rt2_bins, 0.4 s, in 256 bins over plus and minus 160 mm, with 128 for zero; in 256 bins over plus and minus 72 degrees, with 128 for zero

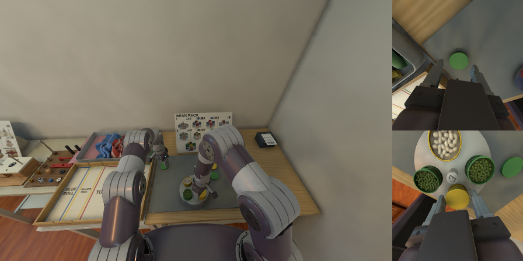R 340 -38 101, 0 0 -100, 73 -68 0, 63. L 564 208 63, 0 0 -100, -69 -73 0, 67. Base. Camera 26 -1 864, 72 -2 -69, -3 -100 0

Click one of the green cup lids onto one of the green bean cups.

0 129 128 136 128 128 128 82 128 128 128 128 128 128 74 128 128 128
